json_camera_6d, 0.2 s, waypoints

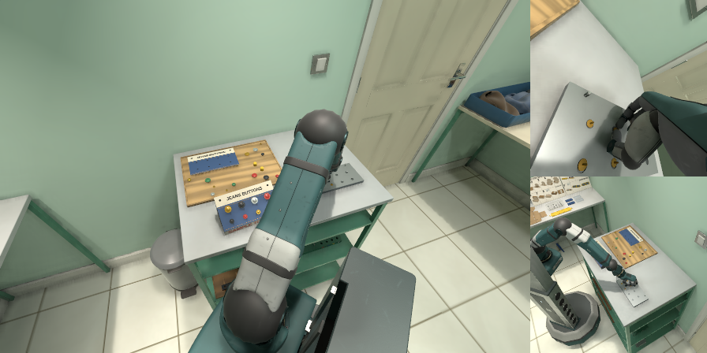R 272 6 1015, 20 71 67, 20 -70 68, 0, tips 18 35 106, 19 56 108, 7 44 65. Base. Head -60 46. Camera 748, 0 -70 -72
{"arm": {"position": [0.272, 0.006, 1.015], "rotation": [-0.958, 0.004, 0.287, 0.202, -0.702, 0.683], "gripper": 0.000, "thumb": [0.018, 0.035, 0.106], "index": [0.019, 0.056, 0.108], "middle": [0.007, 0.044, 0.065]}, "base": [0.000, 0.000, 0.000], "head": [-1.049, 0.800]}

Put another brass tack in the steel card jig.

{"arm": {"position": [0.272, 0.007, 1.015], "rotation": [-0.959, 0.004, 0.283, 0.199, -0.703, 0.683], "gripper": 0.001, "thumb": [0.018, 0.033, 0.106], "index": [0.018, 0.058, 0.108], "middle": [0.007, 0.044, 0.065]}, "base": [0.000, 0.000, 0.000], "head": [-1.048, 0.800]}
